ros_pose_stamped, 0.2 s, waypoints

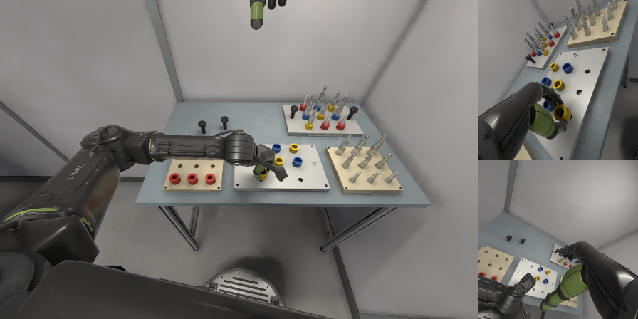R 424 42 495, 0 0 -100, 100 0 0, 96, tips 15 -12 123, 21 106 124, 4 106 125, -13 107 122, -28 104 102. L 449 2 64, 1 -1 -100, -89 46 -1, 27, tips 16 -25 124, 23 -68 125, 7 -66 125, -10 -43 56, -22 -42 50. Base. Camera 98 15 551, 62 11 -77, 18 -98 0
right_pose: {position: {x: 0.4243, y: 0.0421, z: 0.4950}, orientation: {x: -0.707, y: -0.707, z: 0.001, w: 0.000}}
right_gripper: {position: 0.0960}
right_thumb: {thumb_x: 0.0150, thumb_y: -0.0120, thumb_z: 0.1231}
right_index: {index_x: 0.0211, index_y: 0.1056, index_z: 0.1242}
right_middle: {middle_x: 0.0040, middle_y: 0.1063, middle_z: 0.1253}
right_ring: {ring_x: -0.0125, ring_y: 0.1067, ring_z: 0.1216}
right_little: {little_x: -0.0281, little_y: 0.1044, little_z: 0.1022}
left_pose: {position: {x: 0.4488, y: 0.0016, z: 0.0639}, orientation: {x: -0.520, y: 0.854, z: -0.006, w: 0.000}}
left_gripper: {position: 0.0272}
left_thumb: {thumb_x: 0.0156, thumb_y: -0.0250, thumb_z: 0.1240}
left_index: {index_x: 0.0234, index_y: -0.0681, index_z: 0.1249}
left_middle: {middle_x: 0.0067, middle_y: -0.0664, middle_z: 0.1252}
left_ring: {ring_x: -0.0101, ring_y: -0.0425, ring_z: 0.0557}
left_little: {little_x: -0.0221, little_y: -0.0420, little_z: 0.0504}
base: {forward: 0.0000, left: 0.0000, turn_left: 0.000}

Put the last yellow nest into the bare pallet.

right_thumb: {thumb_x: 0.0149, thumb_y: -0.0120, thumb_z: 0.1231}
left_pose: {position: {x: 0.4478, y: 0.0017, z: 0.0629}, orientation: {x: -0.520, y: 0.854, z: -0.006, w: 0.000}}
left_gripper: {position: 0.0126}
left_thumb: {thumb_x: 0.0166, thumb_y: -0.0383, thumb_z: 0.1210}
left_index: {index_x: 0.0225, index_y: -0.0616, index_z: 0.1233}
left_middle: {middle_x: 0.0064, middle_y: -0.0588, middle_z: 0.1224}
left_ring: {ring_x: -0.0106, ring_y: -0.0420, ring_z: 0.0562}
left_little: {little_x: -0.0214, little_y: -0.0412, little_z: 0.0511}
